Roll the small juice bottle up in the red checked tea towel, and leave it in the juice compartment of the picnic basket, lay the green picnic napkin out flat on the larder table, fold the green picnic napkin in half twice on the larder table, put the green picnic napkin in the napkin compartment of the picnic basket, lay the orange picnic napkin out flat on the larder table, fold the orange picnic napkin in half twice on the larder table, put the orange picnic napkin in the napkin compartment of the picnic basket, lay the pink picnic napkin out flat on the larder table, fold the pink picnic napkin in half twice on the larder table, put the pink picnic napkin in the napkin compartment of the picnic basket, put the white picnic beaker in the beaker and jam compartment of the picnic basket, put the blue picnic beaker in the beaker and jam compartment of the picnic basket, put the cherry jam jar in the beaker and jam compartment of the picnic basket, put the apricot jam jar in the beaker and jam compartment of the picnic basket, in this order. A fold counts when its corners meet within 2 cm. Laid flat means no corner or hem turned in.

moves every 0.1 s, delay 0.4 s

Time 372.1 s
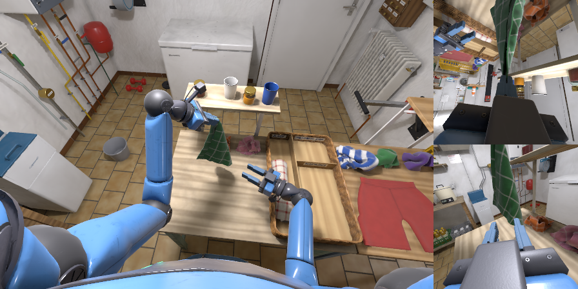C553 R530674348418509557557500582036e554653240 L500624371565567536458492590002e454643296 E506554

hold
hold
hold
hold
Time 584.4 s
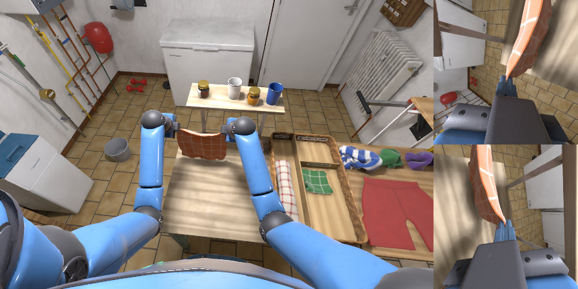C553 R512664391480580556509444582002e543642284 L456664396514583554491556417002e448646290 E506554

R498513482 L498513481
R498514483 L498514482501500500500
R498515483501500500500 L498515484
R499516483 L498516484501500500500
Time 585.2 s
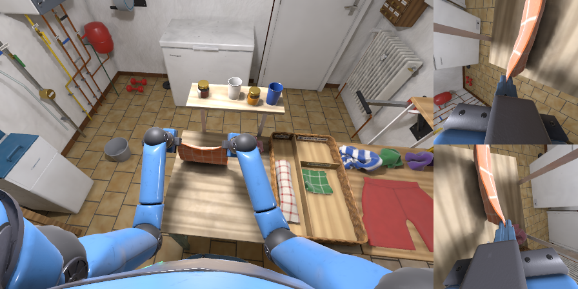C553 R512676379480581555509446584002e546647272 L456676384513584552491554416002e448650277 E506554

R498516483502500500500 L498517483501500500500
R498516482 L498517483502500500500
R498515483501500500500 L499516484
R498514484501500500500 L499515484501500500500
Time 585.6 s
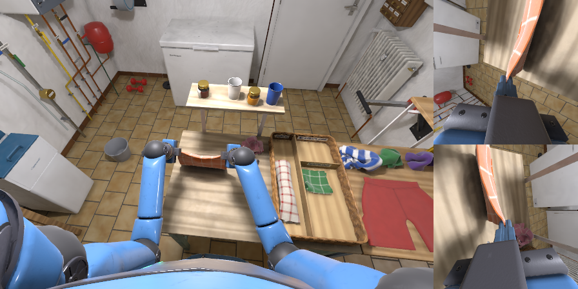C553 R511684370481580557509444582002e548651261 L455684376513583554491556417002e447652264 E506554

R498515484502500500500 L499515484501500500500
R498516484 L498515484502500500500
R498516484501500500500 L498515484
R499516485 L498515484501500500500
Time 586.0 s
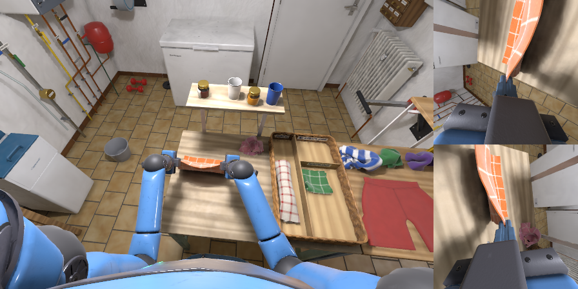C553 R510690364481579558509442581002e550652255 L455691369513582556492557419002e447653257 E506554

R500517484501500500500 L498516484501500500500
R499518484 L498516483501500500500
R498517484501500500500 L499515483501500500500
R499515484501500500500 L499515484502500500500
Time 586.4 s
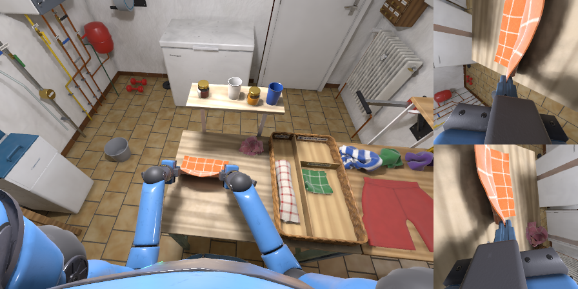C553 R509697357481578560509441580002e552652248 L454697362513581558492559420002e447652248 E506554

R498515483502499500500 L498516484
R498516483 L498516483501500500500
R498516483501500500500 L499517482501500500500
R498517483 L499517483501500500500
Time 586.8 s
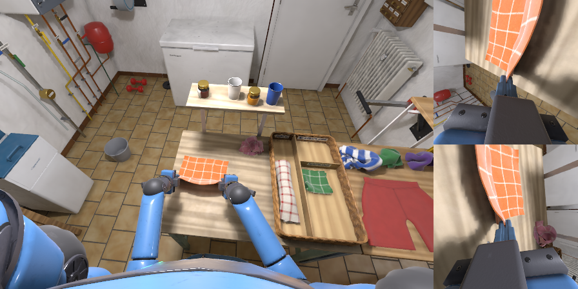C553 R509705350481577561509440579002e555653242 L453704355513580559492560421002e448652241 E506554

R498517484501500500500 L498516484
R499515485 L498515483501500500500
R499514483 L498514483
R499512483 L499513483
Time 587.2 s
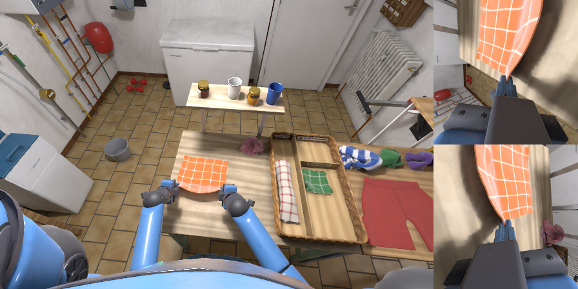C553 R508712342481576563509438578002e558652237 L452712347513578561492562422002e448650234 E506554

R499510486 L499509487
R499507491 L499507491
R499504495 L499504496
R499502498 L500502498
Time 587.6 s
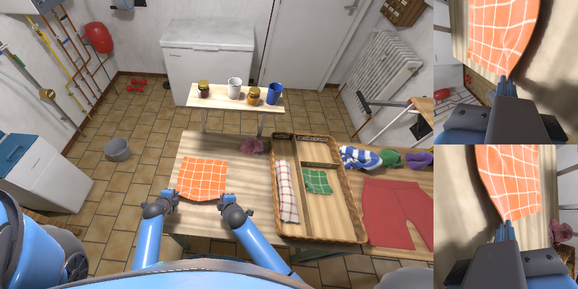C553 R507720334481575563509437577002e562652232 L451720339513578562492563423002e450648227 E506554

hold
hold
hold
hold
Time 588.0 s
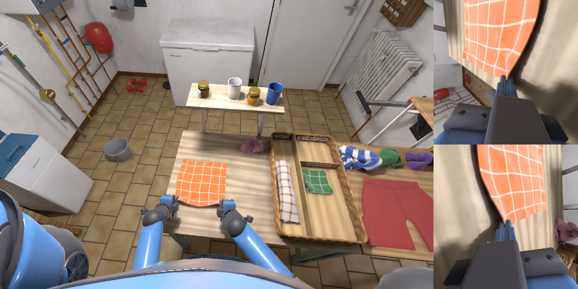C553 R507722331481575563509437577002e562652232 L451722336513578562492563423002e450648226 E506554

R500500500500500500514 L500500500500500500514
R500500500500500500511 L500500500500500500511
hold
hold
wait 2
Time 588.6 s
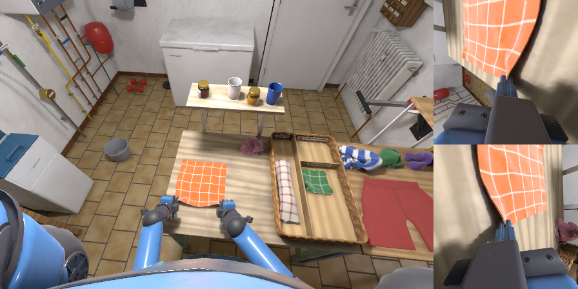C553 R507723330481575563509437577003e562652232 L451722336513578562492563423002e450648225 E506554

hold
hold
hold
hold
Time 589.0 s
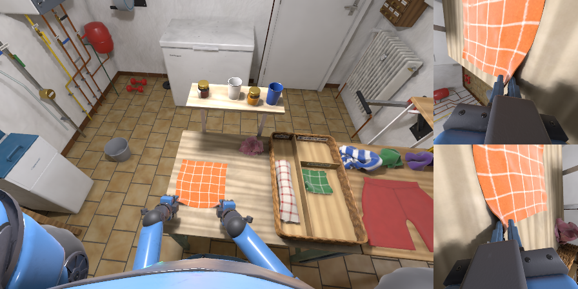C553 R507723330481575563509437577013e562652232 L451722336513578562492563423013e450648225 E506554

hold
L500499500
R501499498 L500498499
R501497497 L500497497
R501495496 L499495495
R501493494 L499493494
R502491493 L499492494
R503490493 L499491494
R503492494 L499492494
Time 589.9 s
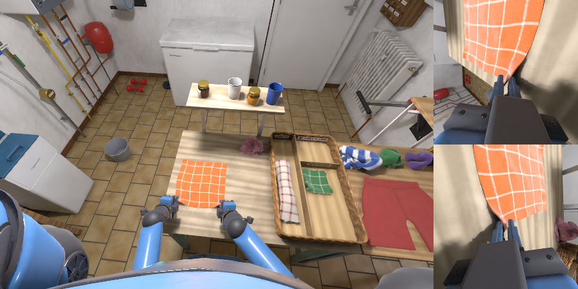C553 R507721329481575563509437577013e563651231 L451721334513578561492563422013e450647224 E506554

R501494496 L499494496
R501496497 L499496498
hold
hold
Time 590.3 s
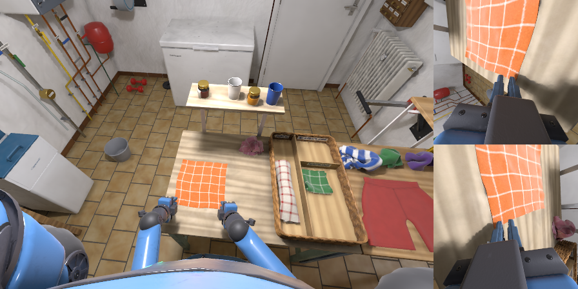C553 R508718326481575563509437577013e566651228 L450718332513578561492563423013e451646221 E506554

hold
R499499500500500500540 L500499500499500500540
R499497501499500499540 L500497501499500500540
R499493504496501499540 L500493504496500500540
R499490506493502498538 L499488507493500501539
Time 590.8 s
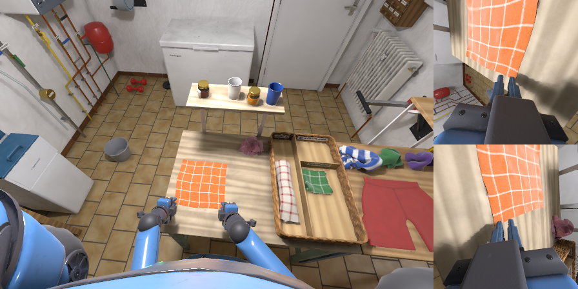C553 R508717325481575563509437577013e567650227 L450717331513578562492563423013e452646220 E506554

R498487510490502497500 L499486511490500502500
R497485514487503496500 L499487514488500502500
R498489517485503496500 L499489518486500503500
R498492520484502496500 L500492520484499503500
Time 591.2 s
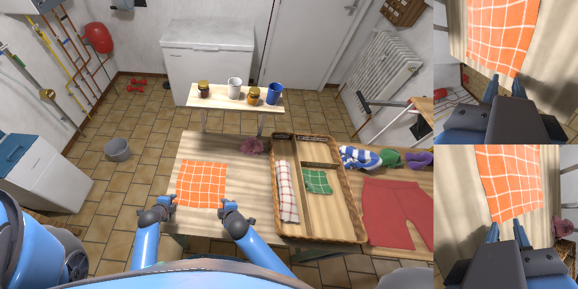C553 R508715327483578560509440580040e566651228 L450714332513580558492559420038e451646221 E506554

R500495522483502496500 L500495523484499503500
R500498524483502496500 L501497525484499504500
R501502525484502496500 L501500526484499504500
R501504526485502496500 L500503526485500503500
